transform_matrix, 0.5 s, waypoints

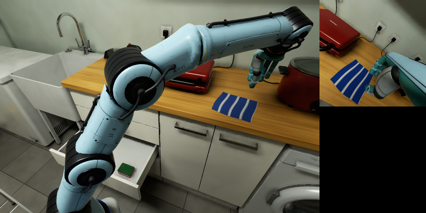R 345 -767 657, 0 0 -100, 70 -71 0, 36, tips 18 29 148, 25 82 149, 5 84 149, -15 84 145, -33 87 130. Camera -63 -197 1000, 73 -29 -62, -38 -92 -2
matrix: 0.714 0.700 0.002 0.345 0.700 -0.714 0.001 -0.767 0.002 0.001 -1.000 0.657; gripper: 0.036; thumb: 0.018 0.029 0.148; index: 0.025 0.082 0.149; middle: 0.005 0.084 0.149; ring: -0.015 0.084 0.145; little: -0.033 0.087 0.130

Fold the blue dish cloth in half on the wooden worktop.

matrix: 0.714 0.700 0.004 0.374 0.700 -0.714 0.000 -0.771 0.002 0.003 -1.000 0.614; gripper: 0.038; thumb: 0.018 0.028 0.148; index: 0.025 0.083 0.149; ring: -0.015 0.085 0.145; little: -0.032 0.086 0.130
